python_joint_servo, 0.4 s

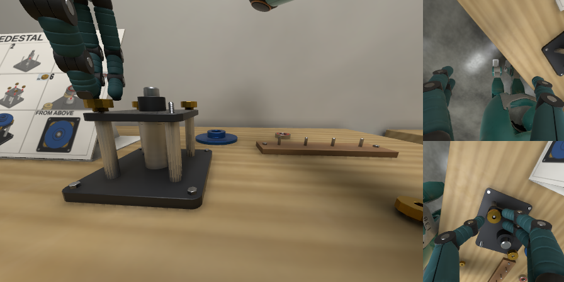R joints 124 58 -70 122 -68 92 -66, 368 -69 121, 0 0 -100, 94 -35 0, 29, tips 0 -24 146, 12 22 147, -12 22 147. L joints 121 72 -54 129 -57 102 1, 330 149 179, 0 0 -100, 0 -100 0, 126, tips 0 75 145, 12 -74 147, -12 -74 147. Torso joints 403. Base. Camera 170 -60 100, 74 -62 -26, -65 -76 0
right.servo_j([2.171, 1.008, -1.223, 2.128, -1.195, 1.608, -1.159])
right.gripper.move(0.029)
right.move_thumb(0.000, -0.024, 0.146)
right.move_index(0.012, 0.022, 0.147)
right.move_middle(-0.012, 0.022, 0.147)
left.servo_j([2.107, 1.258, -0.946, 2.254, -1.000, 1.784, 0.016])
left.gripper.move(0.126)
left.move_thumb(0.000, 0.075, 0.145)
left.move_index(0.012, -0.074, 0.147)
left.move_middle(-0.012, -0.074, 0.147)
torso.move(0.403)
base.move(0.000, 0.000, 0.000)

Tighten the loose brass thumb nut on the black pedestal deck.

right.servo_j([2.069, 0.980, -1.113, 2.132, -1.235, 1.683, -2.085])
left.servo_j([2.102, 1.258, -0.949, 2.255, -1.004, 1.782, 0.015])
torso.move(0.404)
